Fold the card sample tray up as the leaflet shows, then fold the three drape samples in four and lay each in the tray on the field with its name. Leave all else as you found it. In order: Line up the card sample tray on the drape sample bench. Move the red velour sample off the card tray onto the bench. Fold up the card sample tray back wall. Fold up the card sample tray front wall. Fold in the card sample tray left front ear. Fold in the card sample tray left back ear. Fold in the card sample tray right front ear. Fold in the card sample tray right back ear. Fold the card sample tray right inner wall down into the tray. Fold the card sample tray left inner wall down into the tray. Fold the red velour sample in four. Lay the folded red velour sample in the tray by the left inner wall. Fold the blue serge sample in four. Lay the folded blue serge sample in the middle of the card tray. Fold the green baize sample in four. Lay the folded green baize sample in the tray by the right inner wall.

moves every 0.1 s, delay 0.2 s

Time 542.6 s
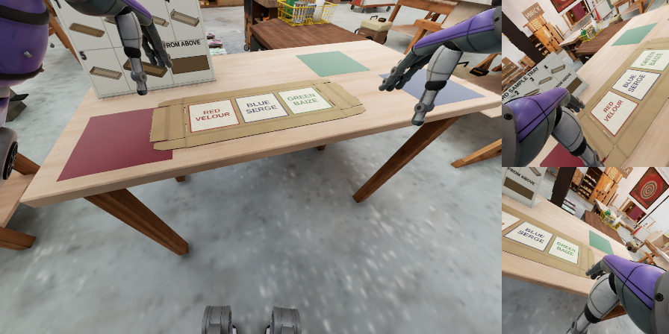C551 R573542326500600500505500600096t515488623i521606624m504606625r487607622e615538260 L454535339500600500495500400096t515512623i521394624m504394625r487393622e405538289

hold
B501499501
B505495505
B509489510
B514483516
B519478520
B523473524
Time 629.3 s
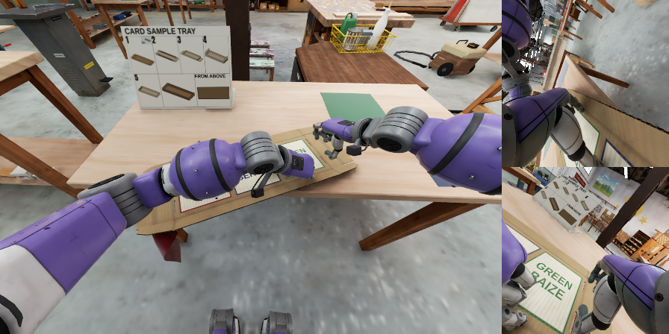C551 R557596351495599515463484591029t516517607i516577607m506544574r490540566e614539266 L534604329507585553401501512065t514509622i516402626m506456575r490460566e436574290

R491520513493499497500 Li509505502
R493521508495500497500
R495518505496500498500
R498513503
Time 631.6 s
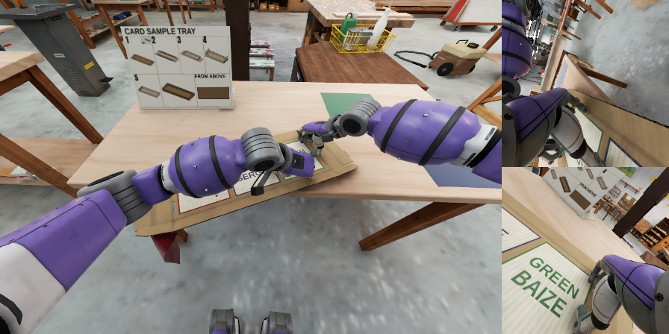C551 R552608359500600500459500591029t517516607i516577608m506544574r490540566e604542277 L533602328506586551401499513064t516511623i522408628m506456575r490460566e437572292

L500484501i495489497
Ri499501500 L499484500i494488497
Rt499500500 L488485500497499500500i495492497
R501503500 L475486500495498499500i497497499
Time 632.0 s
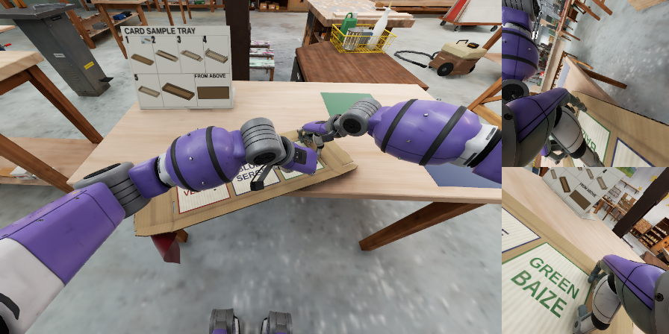C551 R552607358500600500459500591029t516516607i516577608m506544574r490540566e604542277 L533596328506586551401498514068t515512623i521403626m506456575r490460566e436569294

L464488501493497498500i498499499
L459489501492497498500
L460490501492497499500
Rt499500500 L460490501491496499500
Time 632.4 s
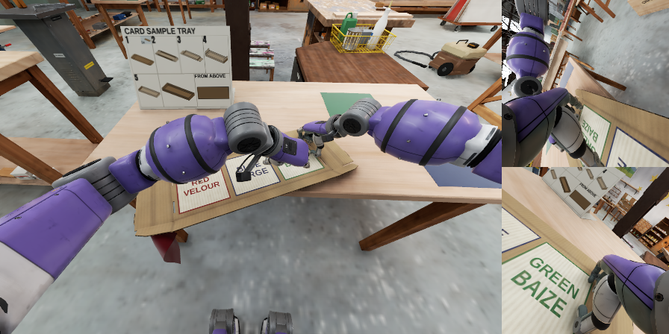C551 R552607358500600500459500591029t516516607i516577607m506544574r490540566e604542277 L524590327506589546401501511072t515512623i516394624m506456575r490460566e429566293

L460490501491496498500
L460491502491497498500
L459490502492497498500
L460490501492497499500
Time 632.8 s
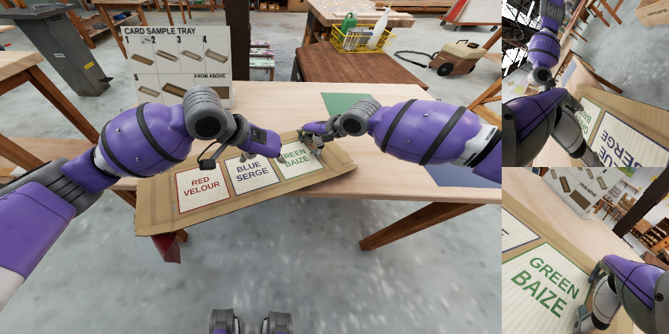C551 R552607358500600500459500591029t516516607i516577607m506544574r490540566e604542277 L505586327506594534400505505070t515512623i515399625m506456575r490460566e412561287

L460490501491496499500
L460490502491496498500
L461492499493497498500
L461495495494497498500e472486476
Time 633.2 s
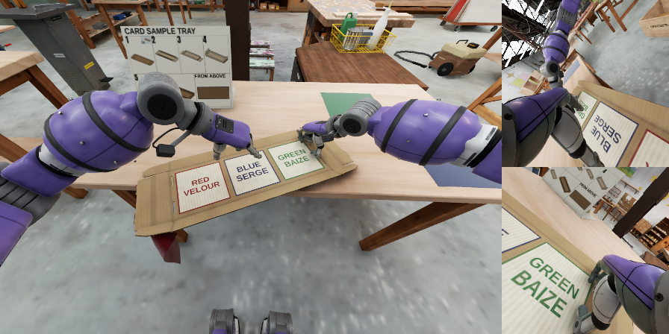C551 R552607358500600500459500591029t516516607i516577607m506544574r490540566e604542277 L489581327507597523400507500070t515512623i515399625m506456575r490460566e400557281

L461499490496497497500
L461502487497497496500
Rt499500500 L461504485498497496500
Ri500501501 L462504485498496496500
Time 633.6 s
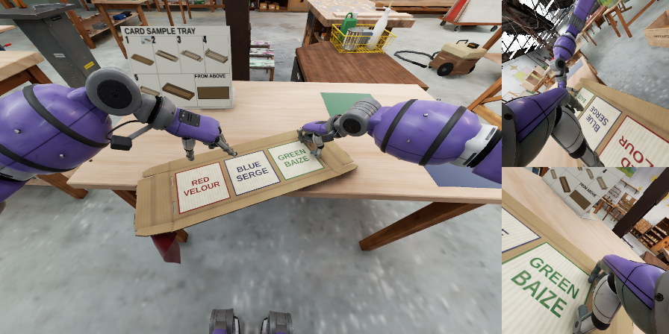C551 R552607358500600500459500591029t516516607i516577607m506544574r490540566e604542277 L472579324510598517401511495070t515512623i515399625m506456575r490460566e388551269

L461503484498496496500
L461503484498497496500
L460503484497497496500
Ri499501501 L460504485497497496500
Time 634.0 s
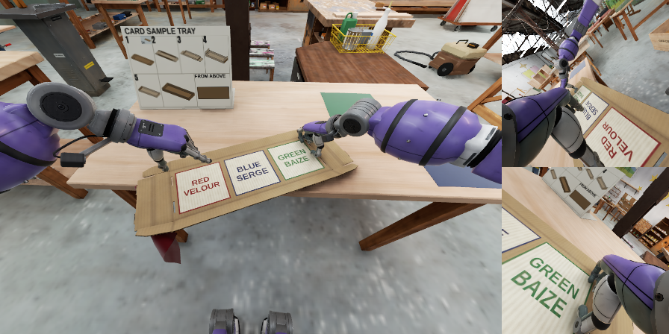C551 R552607359500600500459500591029t516516607i516577607m506544574r490540566e604542277 L459581319515598515402517490070t515512623i515399625m506456575r490460566e380545256

L460503485498497496500
L461503485498497496500
L462503485498497496500
L462503484498497495500
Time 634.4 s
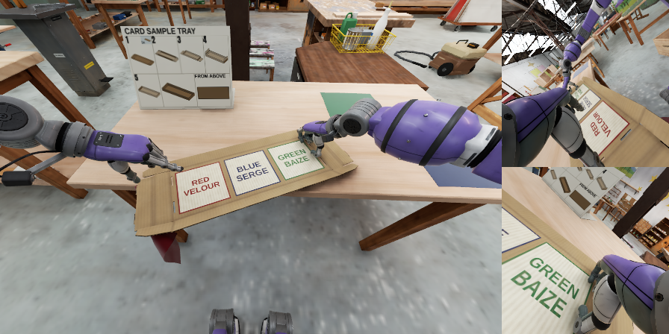C551 R552607359499600500459499591029t516516607i516577608m506544574r490540566e604542277 L440582311521597513404523485070t515512623i515399625m506456575r490460566e374524239

L461502484498496495500
L462502484498497496500
L463503485497497496500e501492486
L463504485497497496500e500500486
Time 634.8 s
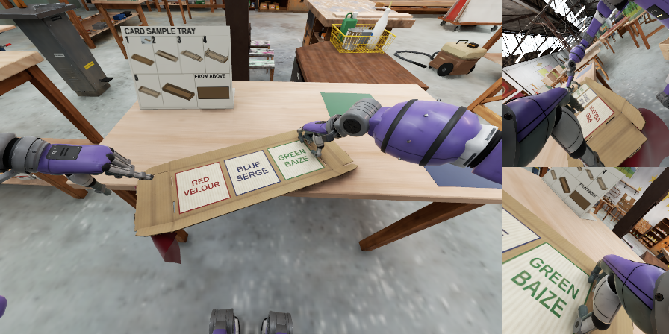C551 R552607359499600500459499591029t515516607i516577608m506544574r490540566e604542277 L426583305526596512406528479070t515512623i515399625m506456575r490460566e374514233

L464506483498497496500e500503486
L467510481499497495500e500507485
L476518479500496494500e499517483
Rt500500501 L485527478502496493500e498526480
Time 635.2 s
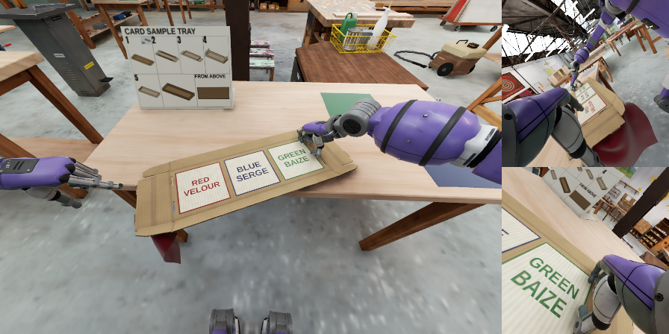C551 R552607359499600500458499591029t515516607i516577608m506544574r490540566e604542277 L410584299531594511409533474070t515512623i515399625m506456575r490460566e375513227

L490533477503496493500e499531479
Rt501500500 L491535476503496493500e501533480
Ri500501500e500504500 L490536475502495492500e503534482
Re500501500 L490535475502495492500e505535483
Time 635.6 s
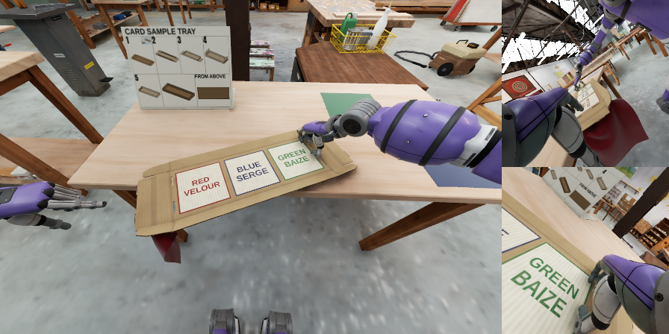C551 R552608359499600501459499591029t515516607i516578608m506544574r490540566e604542277 L403594290540590515415543470070t515512623i515399625m506456575r490460566e374522219

L491535476503496492500e506534486
L493533475502496493500e507532487
L496521484501497495500e506520491
hold
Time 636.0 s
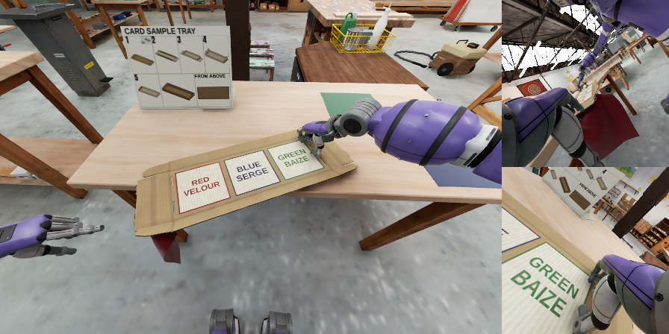C551 R552607359500600500458499591029t516517607i516578608m506544574r490540566e604542277 L399608280549585522422553467070t515512623i515398625m506456575r490460566e376536212

hold
Ri499500500 L500500500
Rt500499500 L500500500
hold
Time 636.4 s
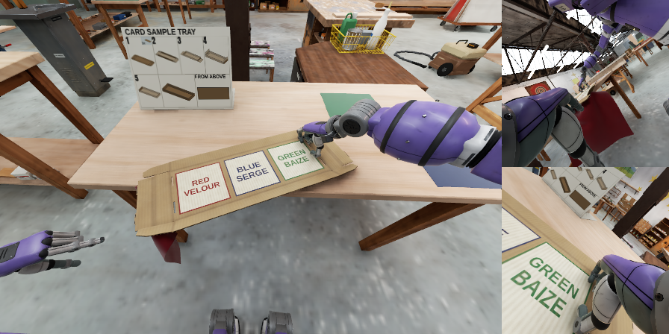C551 R552608359500600500458500591029t516517607i516578607m506544574r490540566e604542277 L398613276552582524426557465070t515512623i515398625m506456575r490460566e377542210

Ri500499500
hold
hold
hold
hold
hold
hold
Ri500500501
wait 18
Ri500501500
hold
hold
Ri499501500
hold
hold
hold
hold
hold
hold
Rt500500501
Ri500500501
hold
hold
Rt500499500
hold
hold
L500500500500500501500
L499502500499500502500
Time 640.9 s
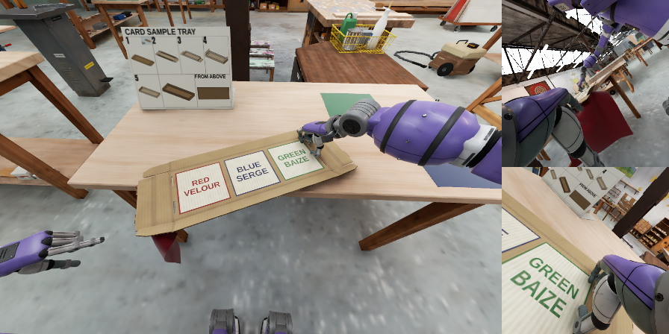C551 R552608359500600500459499591029t516516607i516577608m506544574r490540566e604542277 L398613276552582524426557465070t515512623i515397625m506456575r490460566e377542210

L497504499498500503500
L495506498497500505500
L493507498495500507500
Ri499500500 L491509497494500509500
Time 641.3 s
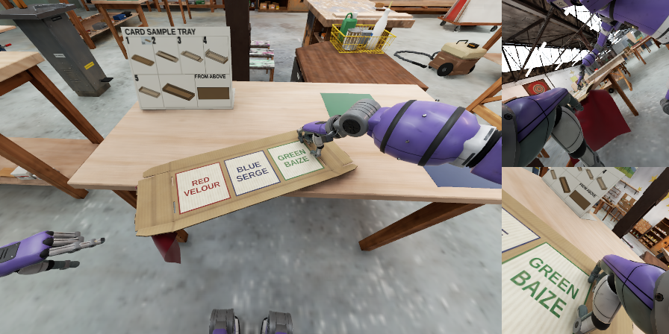C551 R552608359500600500459499591029t516516607i516577608m506544574r490540566e604542277 L397615275548585522423553464070t515512623i515397625m506456575r490460566e377541210

L488511497493500512500
L485512496492501514500
L483513497492501515500e496486508
L481514498492500517500e496486509
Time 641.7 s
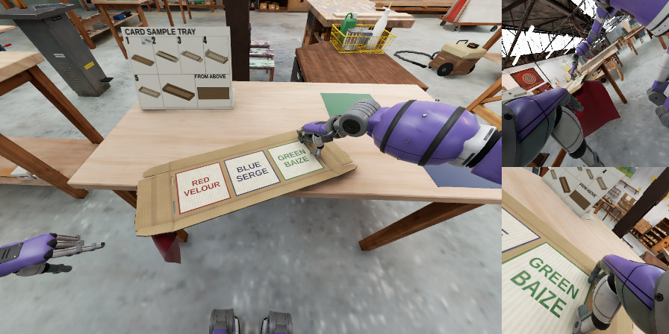C551 R552608359500600500459500591029t516516607i516577608m506544574r490540566e604542277 L391620274534593513416536460070t515512623i515397625m506456575r490460566e376537211

L479514499492501519500e496487509
L477513501493501520500e496487510
Rt500501500e500501501 L475514502494501521500e497487512
L475512506496502521500e498487513
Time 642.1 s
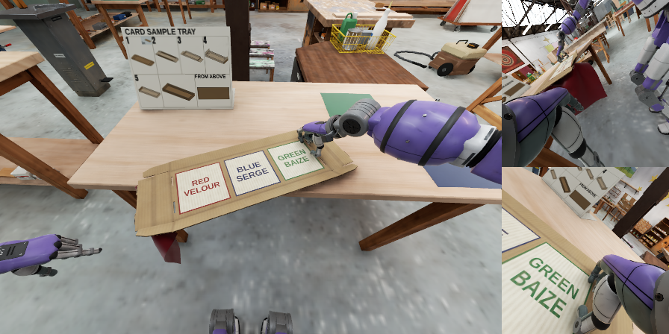C551 R552608359500600500459500591029t516516607i516577608m506544574r490540566e604542277 L381625273509600502409509459071t515512623i515397625m506456575r490460566e375531215

Re500501500 L476512509498503522500e498489515
L478511514500504522500e498491516
Rt500499500 L482510518502505521500e499494517
Re500501500 L485509524505505520500e499495518
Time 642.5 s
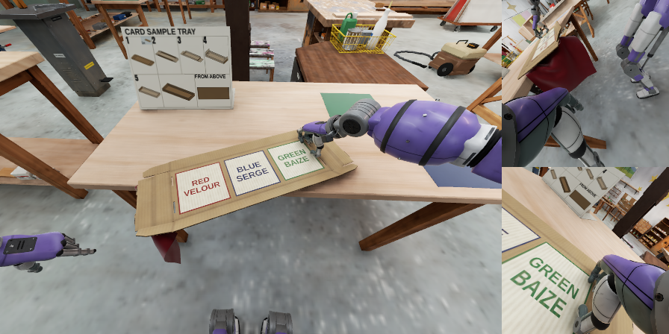C551 R552608359500600500459500591028t516517607i516577607m506544574r490540566e604541277 L371630275482598499409483461071t515512623i515397625m506456575r490460566e374527220

Re500502501 L491510527508506518500e499497518
L499510531511508515500e500500519
Re500502499 L507508533513509512500e500503517
Ri499501500e500503500 L517509534515509509500e500506517
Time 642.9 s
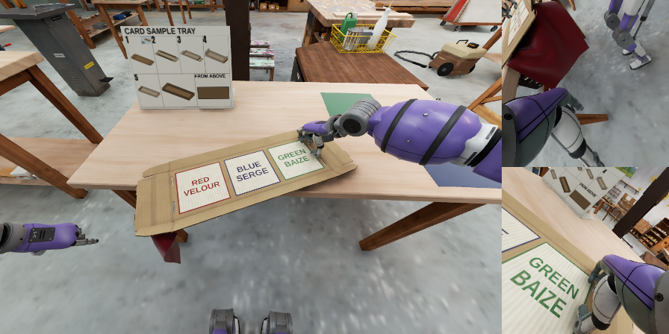C551 R552607359500600500458500591028t516517607i516577607m506544574r490540566e604541277 L365633286457590510414462466071t515512623i515397624m506456575r490460566e373525227

L526510533516510505500e500510516
L534508532517510501500
L542507529518510497500
L550506524519510494500
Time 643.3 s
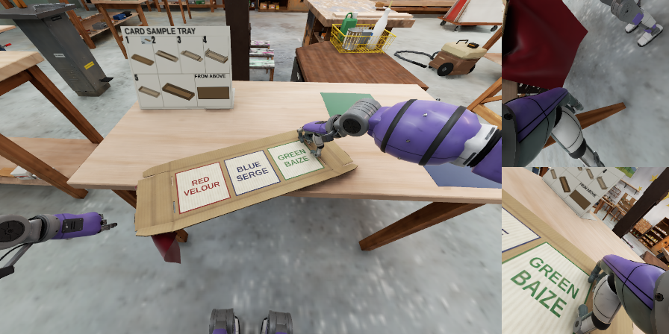C551 R552608359500600500459500591029t516517607i516578607m506544574r490540566e604542277 L373637301451580534414460469071t515512623i515396624m506456575r490460566e373528234

Rt501499501 L553502519519510491500
Rt501498501e501501500 L557499512518510487500e502518502
L560495506517510484500e502520497
L564490500518511481500e502521494
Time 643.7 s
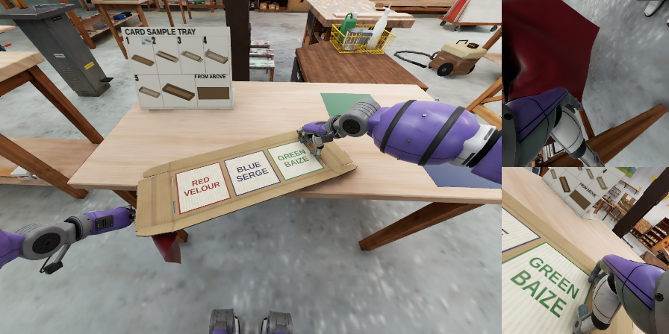C551 R552608359500600500458500591029t516517607i516578607m506544574r490540566e604541277 L396638311467571562406479474071t515512623i515396624m506456575r490460566e374536239

L568484495519511478500e503521492
Rt500498500 L561483487516510478500e503520490
Rt500502500i500497500m500500499r500500499 L549481483513508480500e503515488
Rt500505499i501494499m500500497r500500497 L544482475510508480500e502514487
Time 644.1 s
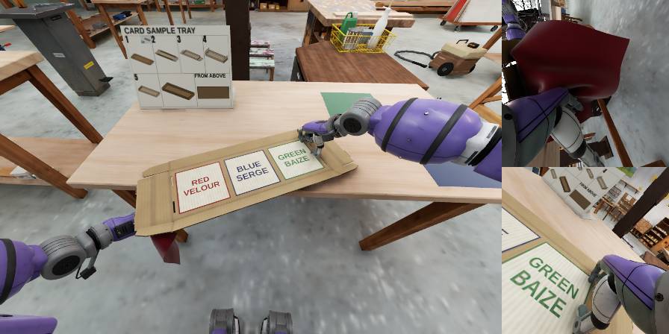C551 R552608359500600500458500591030t516516607i516578607m506544574r490540566e604541277 L422632310495560580402511486071t515512623i515396624m506456575r490460566e375543236

Rt500504499i500495499 L538481468508507481500e502510486
Rt500502500i500499500m500500497r500500497 L533485457505505482500e501506486
Rm500500497r500500497 L527490443501502485500
Rt500498501i499503501m500500497r500501498 L518499432495497489500
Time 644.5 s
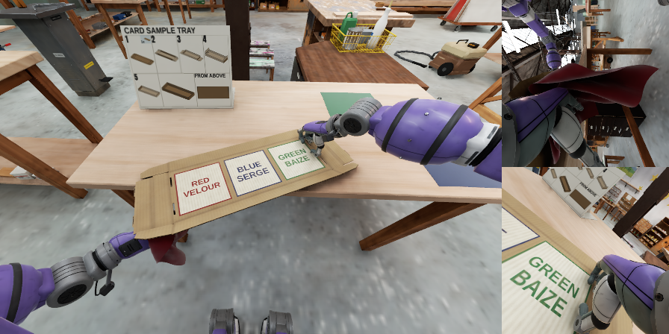C551 R552607358500600500459500591023t516520606i517573606m506544571r490540563e604541277 L439624297518548586408538498071t515512623i515396624m506456575r490460566e376547230

Rm500500499 L505504437491493496500e498491494
Rm500500501r500500501 L496507447489491502500e498490499
Rm500500502 L492508455489492506500e498490501
Rt501498500m500500502r500500502 L491508461490493507500e498491500
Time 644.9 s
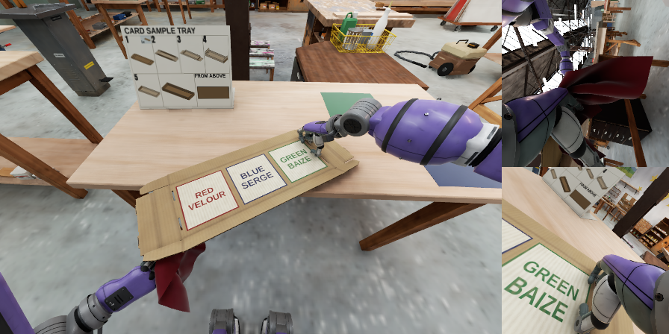C551 R552607358500600500458500591025t515519606i516575607m506544569r490541561e604541277 L442625271515556582412545486071t515512623i515396624m506456575r490460566e375543227

Rm500500502 L490506467491495507500e499493501
Ri500502500r500500502 L490505471491495506500
Rm500500501 L492504475492496506500
Ri500502501m500500501 L493502480494497505500
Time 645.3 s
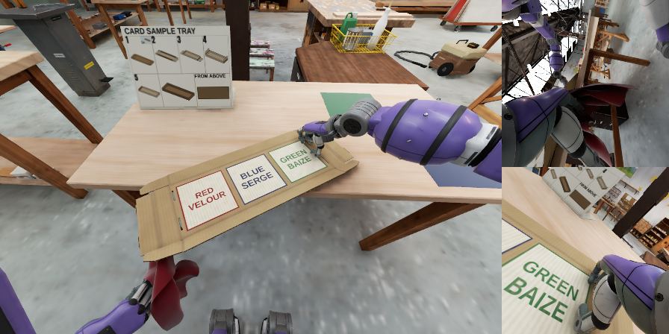C551 R552608359500600500458500591026t515518606i516575607m506544571r490541563e604541277 L438628258504566575410534474071t515512623i515396624m506456575r490460566e375541227

L495501486496498504500
L497501492
L499501497499500501500
Rr500500501
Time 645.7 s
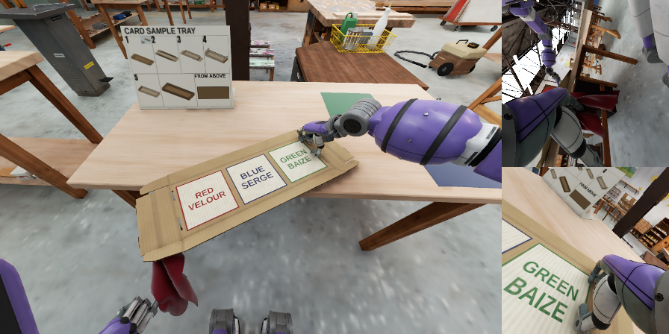C551 R552607359500600500459500591026t516518606i516576607m506544572r490541564e604541277 L435629250496571570409526468071t515512623i515396624m506456575r490460566e374539227

Rm500500501
hold
hold
hold
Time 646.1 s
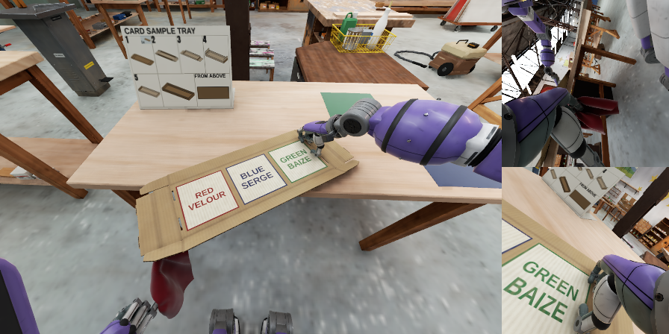C551 R552607359500600500459500591026t516518606i516576607m506544573r490541565e604541277 L435629250496572570409526468071t515512623i515396624m506456575r490460566e374539227

hold
hold
hold
hold
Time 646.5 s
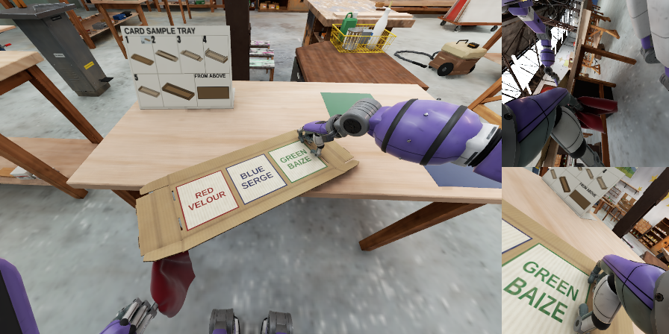C551 R552607359500600500459500591026t516518606i517576607m506544573r490541565e604541277 L435629250496572570409526468071t515512623i515396624m506456575r490460566e374539227

hold
hold
hold
hold
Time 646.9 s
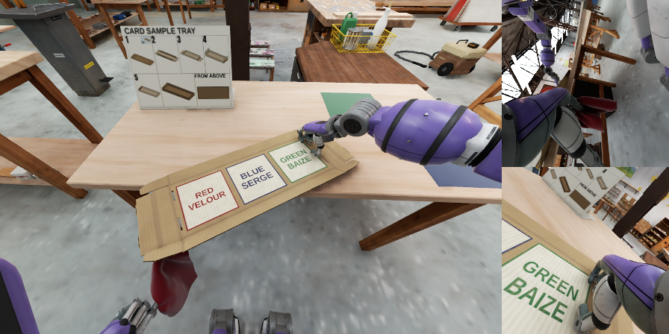C551 R552607359500600500459500591026t516518606i517576607m506544573r490541565e604541277 L435629250496572570409526468071t515512623i515396624m506456575r490460566e374539227

hold
hold
hold
hold
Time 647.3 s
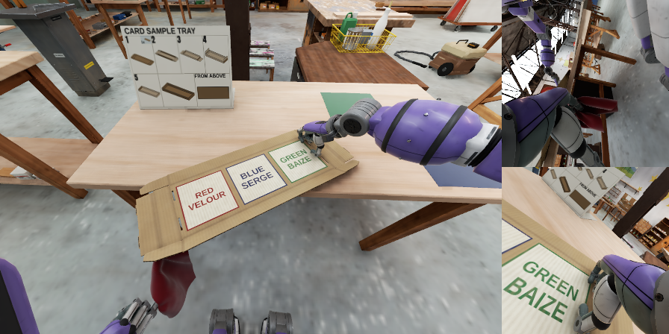C551 R552607359500600500459500591026t516518606i517576607m506544573r490541565e604541277 L435629250496572570409526468071t515512623i515396624m506456575r490460566e374539227

hold
hold
hold
hold
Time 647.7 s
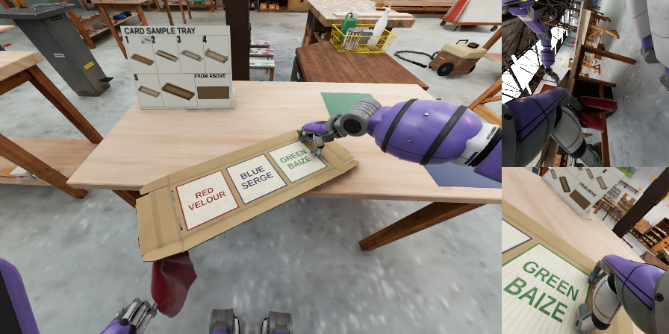C551 R552607359500600500459500591026t516518606i517576607m506544573r490541565e604541277 L435629250496572570409526468071t515512623i515396624m506456575r490460566e374539227

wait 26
L497500500
L494501499
L492501499
L492501500
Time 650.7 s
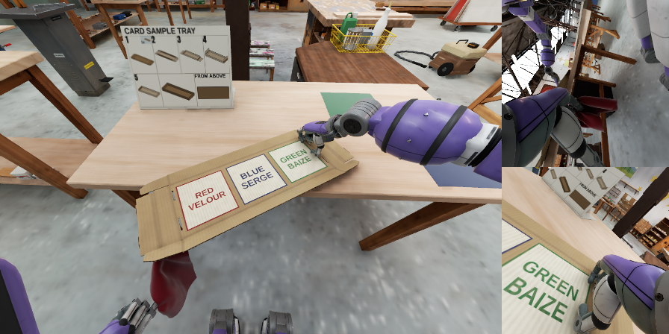C551 R552607359500600500459500591026t516518606i517576607m506544573r490541565e604541277 L434629249496572570409526468071t515512623i515396624m506456575r490460566e374538228

L492502500
L492502500
L492502500
L492502500
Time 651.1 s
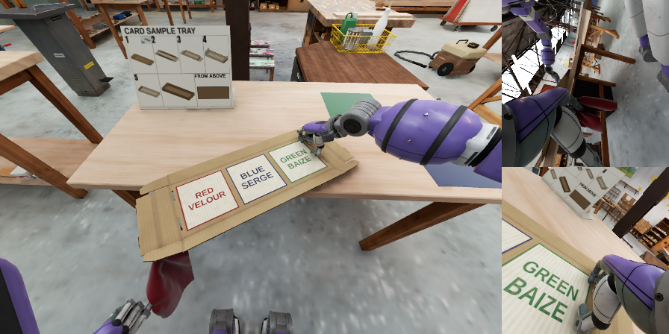C551 R552607359500600500459500591026t516518606i517576607m506544573r490541565e604541277 L431630249496572570409526468071t515512623i515396624m506456575r490460566e374537229

L492502500
L493501500
L493501500
L492501500
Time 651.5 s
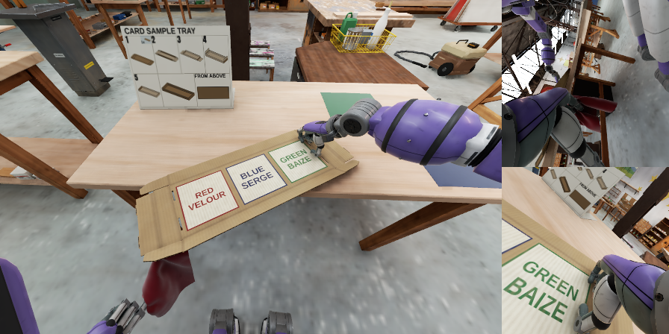C551 R552607359500600500459500591026t516518606i517576607m506544573r490541565e604541277 L427630249496572570409526468071t515512623i515396624m506456575r490460566e374537229

L492502499
L492501499
L492502498
L491502496
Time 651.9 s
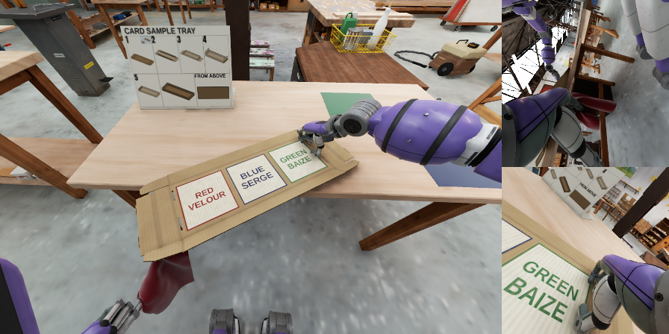C551 R552607359500600500459500591026t516518606i517576607m506544573r490541565e604541277 L424631249496572570409526468071t515512623i515396624m506456575r490460566e374536230

L491503495
L490503495
L491502496
L491502495
